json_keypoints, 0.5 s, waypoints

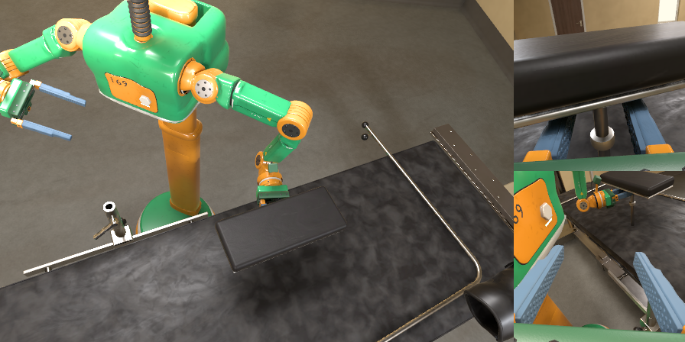R 258 -75 375, -26 91 -32, 95 18 -26, 80. L 265 470 234, 88 47 2, 47 -88 1, 42. Camera 661 443 1058, -55 -9 -83, -36 92 13
{"right": {"points": [289.5, -184.8, 412.7, 210.8, -84.4, 387.5, 305.7, -66.3, 361.8]}, "left": {"points": [158.9, 413.3, 232.2, 279.2, 442.8, 234.4, 249.9, 497.4, 234.0]}}

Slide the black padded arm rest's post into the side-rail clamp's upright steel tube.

{"right": {"points": [280.2, -237.2, 412.9, 201.5, -136.8, 387.7, 296.5, -118.7, 362.0]}, "left": {"points": [159.4, 414.2, 250.8, 269.8, 462.2, 252.7, 260.3, 479.8, 252.6]}}
